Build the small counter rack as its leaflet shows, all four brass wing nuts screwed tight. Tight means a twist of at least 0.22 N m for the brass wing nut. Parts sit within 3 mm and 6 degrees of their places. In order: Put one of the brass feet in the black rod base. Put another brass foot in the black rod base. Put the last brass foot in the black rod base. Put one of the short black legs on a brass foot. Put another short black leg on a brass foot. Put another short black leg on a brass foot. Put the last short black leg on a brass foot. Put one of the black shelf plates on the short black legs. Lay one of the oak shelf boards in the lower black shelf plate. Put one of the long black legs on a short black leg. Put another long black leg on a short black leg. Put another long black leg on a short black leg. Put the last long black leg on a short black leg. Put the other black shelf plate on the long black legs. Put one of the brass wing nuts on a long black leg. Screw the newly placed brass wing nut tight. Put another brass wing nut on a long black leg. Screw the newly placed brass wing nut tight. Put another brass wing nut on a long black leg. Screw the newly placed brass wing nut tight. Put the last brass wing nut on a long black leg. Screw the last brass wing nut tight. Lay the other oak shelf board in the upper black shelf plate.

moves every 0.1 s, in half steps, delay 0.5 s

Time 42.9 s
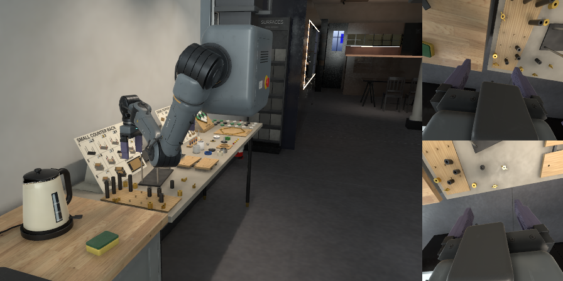C516 R476607657500600500532500595094e528493687 L422616595500600500532500595094e467590522

hold
R500496500 L500496500
R500484500e500484500 L500484500e500484500
R500468500e500466500 L500468500e500466500
R499454502e500456500 L499454502e500456500
R500448500e504454500 L500448500e497456501
R500452500e503456499 L500452500e497458501
R500458500e500460500 L498458499e500460500
R500460500e500460500 L500460500e500460500
R501460498e500460500 L500460500e500460500
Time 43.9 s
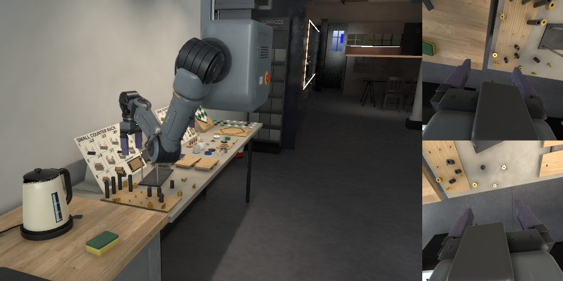C516 R476601657500600500532500595094e528489686 L422611595500600500532500595094e467587522

R500462500e500460500 L500462500e500460500
R500464500e498462499 L500464500e501460498
R500470500e493464501 L500470500e503462499
R500484500e493476501 L500484500e503474497
hold
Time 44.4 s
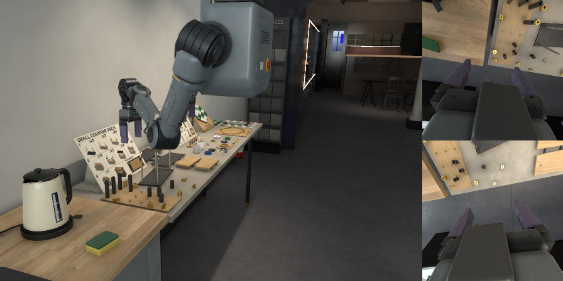C516 R476589657500600500532500595094e529477686 L422598595500600500532500595094e466575523

hold
hold
hold
hold
B500500501
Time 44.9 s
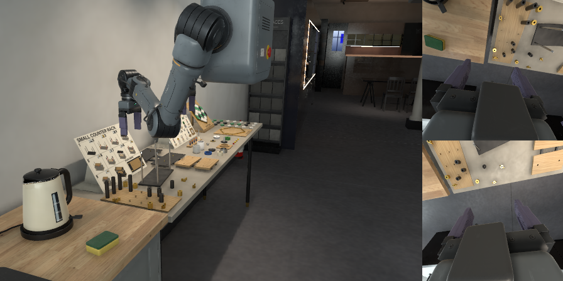C516 R476582657500600500532500595094e528468687 L422591595500600500532500595094e467565522

B500500504
B501500508
B501500512
B501500516
B502499520
B502499523
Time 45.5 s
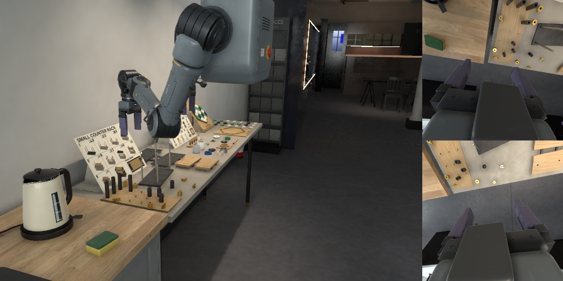C516 R476582657500600500531500595094e528468687 L422591594500600500532500595094e467565522

B502499526
B503500530
B503500534
B503499538
B503499541
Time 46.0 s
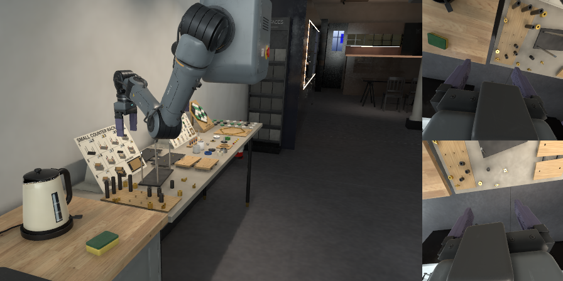C516 R468581654500600500525500597094e517468687 L418591588500600500525500597094e468565519

B504499544
B504499547
B504499551
B505499554
B505499556
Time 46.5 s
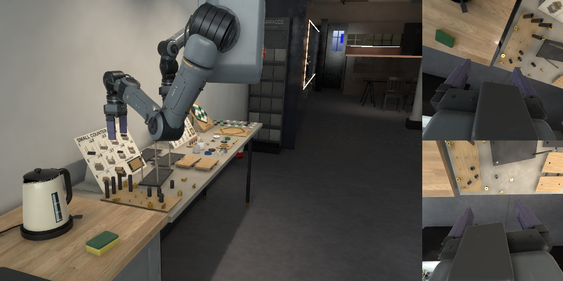C516 R452581646500600500512500599094e496468685 L412591573500600500512500599094e470565512

B505499559
B505499562
B506499565
B506499567
B506499570
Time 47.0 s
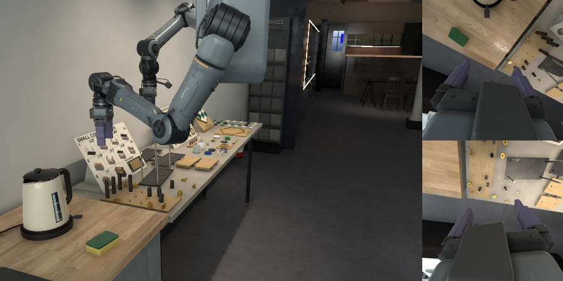C516 R433582632500600500494500600094e473468680 L406591554500600500494500600094e474565504

B506499572
B506499574
B506499576
B507499577
B507499579
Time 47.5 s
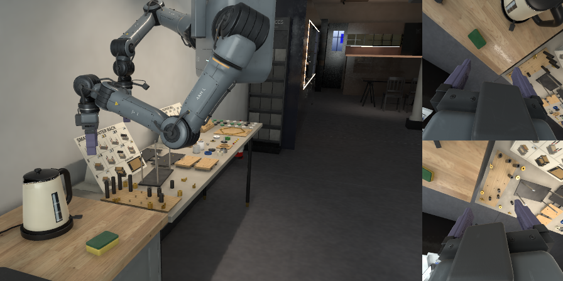C516 R412581608500600500470500595094e439468664 L405591525500600500470500595094e483565494

B507499581
B507499582
B507499583
B507499584
B507499585
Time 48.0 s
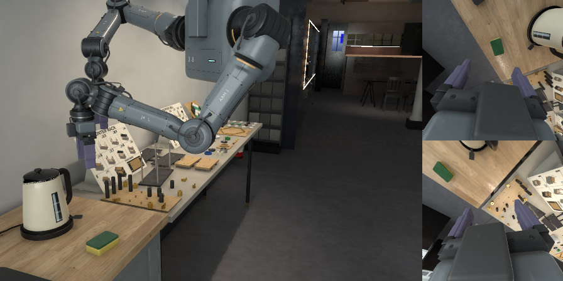C516 R395581574500600500443500582094e406468636 L412591493500600500444500583094e496565485

B507499585
B507498586
B508498586
B508499587
B507499587
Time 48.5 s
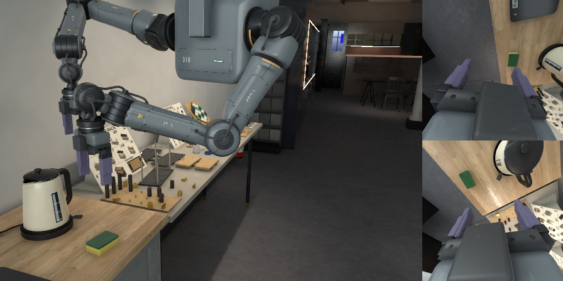C516 R389581532500600500420500560094e380468595 L431591461500600500420500561094e512565480

B507499587
B507499586
B508499585
B507499585
B507498584
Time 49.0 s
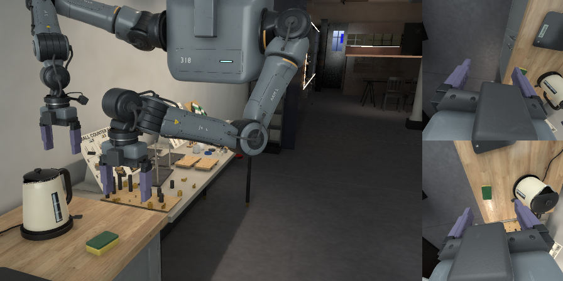C516 R396581489500600500405500531094e367468546 L459591436500600500405500531094e530565481

B507498583
B507499582
B507499580
B507499579
B507499577
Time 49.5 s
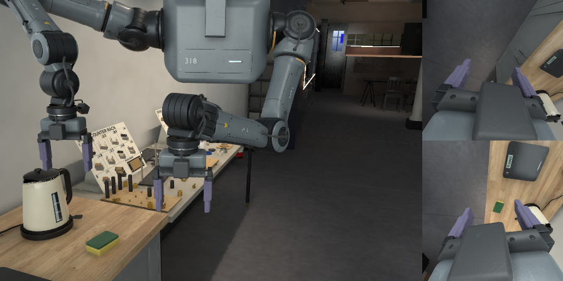C516 R418581452500600500400500498094e372468496 L495591422500600500400500499094e547565487

B506499575
B506499573
B506499572
B506499570
B506499567
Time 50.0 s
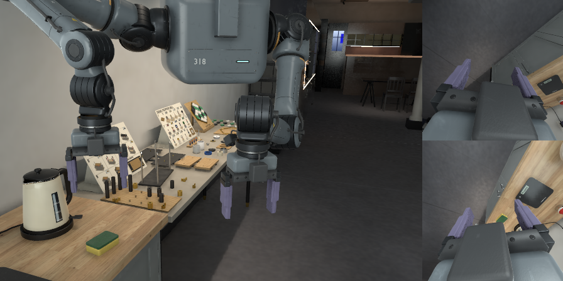C516 R448581424500600500405500468094e391468452 L530591419500600500405500468094e560565498

B505499564
B505499562
B505499559
B505499556
B505499553
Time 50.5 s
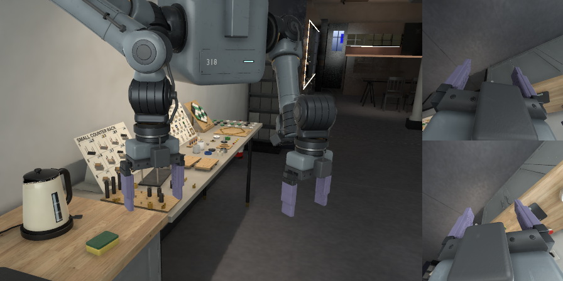C516 R480581409500600500418500443094e419468419 L561591427500600500418500443094e568565510

B504499550
B504499547
B504499544
B503499541
B503499537
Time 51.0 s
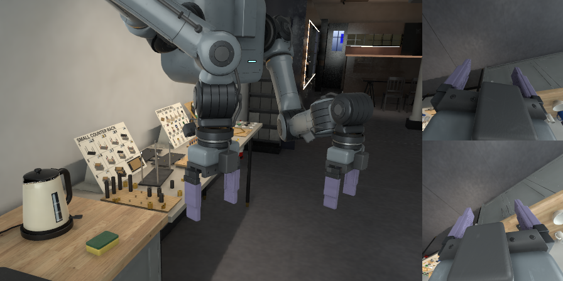C516 R510581403500600500433500426094e448468399 L585591439500600500433500426094e573565522

B503500533
B503500530
B502500526
B502499523
B501499519
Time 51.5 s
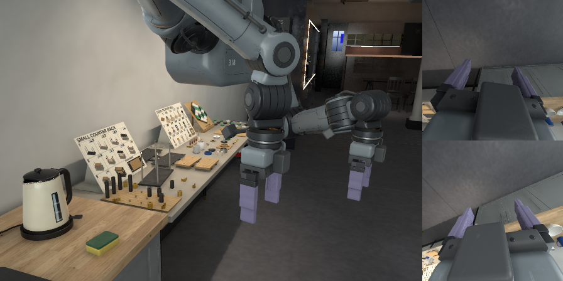C516 R532581403500600500447500415094e473468388 L600591451500600500446500416094e574565532

B501500515
B501500511
B501500508
hold
B498500504
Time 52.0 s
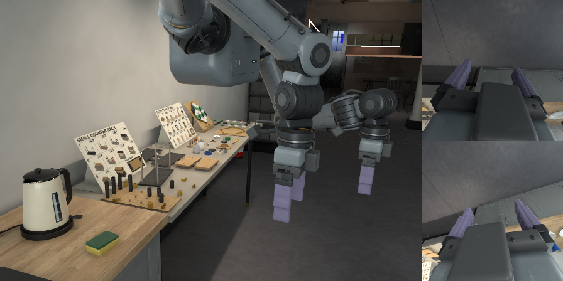C516 R546581406500600500456500410094e490468384 L608591460500600500456500410094e574565538

B494501509
B488503518
B482504528
B475505537
B470506545
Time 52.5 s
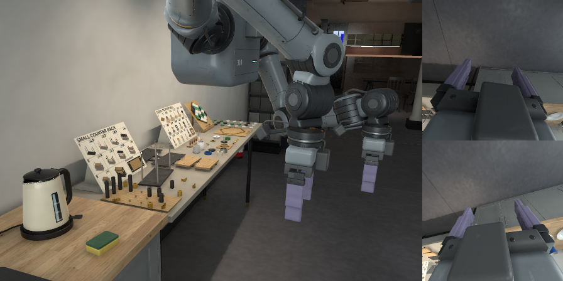C516 R550581407500600500459500409094e495468383 L610591463500600500458500409094e574565540

B465507553
B461508560
B457508565
B454509570
B451509574
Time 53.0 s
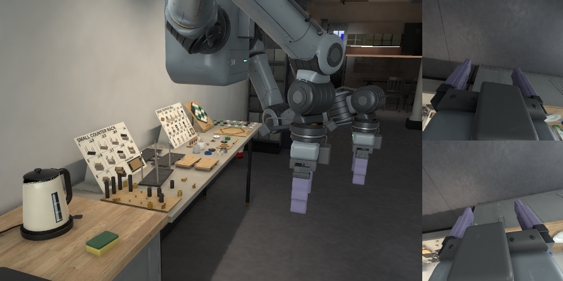C516 R553581416500600500468500405094e501468387 L608591479500600500468500405094e566565549

B449509577
B447509579
B447509580
B448509579
B448509578
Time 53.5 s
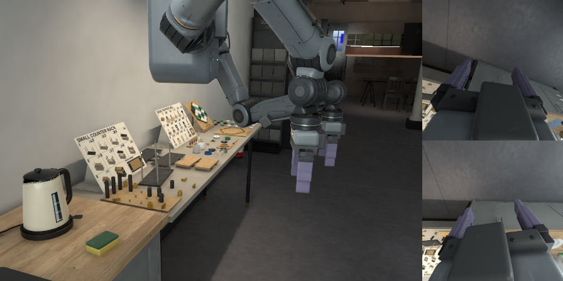C516 R558581442500600500492500400094e514468400 L596591516500600500492500400094e539565573

B450509575
B453508571
B456508567
B459508562
B464507555
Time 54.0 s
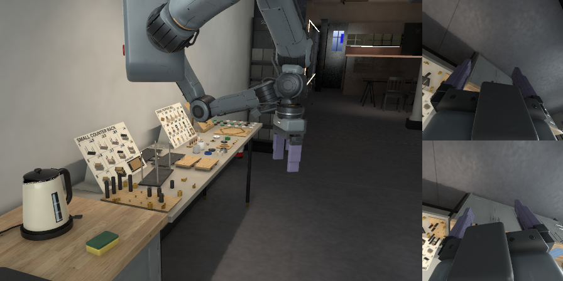C516 R555581475500600500522500403094e526468421 L569591557500600500522500402094e498565594

B469506548
B474505540
B479505531
B485504522
B492502513
